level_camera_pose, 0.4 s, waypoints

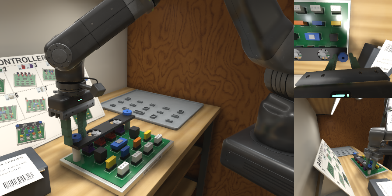R -178 282 501, 0 100 0, -43 0 -90, 39. Base. Camera 375, 1 32 95, 100 -4 0
R455571375500600500457500410039 B500500500

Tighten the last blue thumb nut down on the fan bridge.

R455571375500600500460500408000
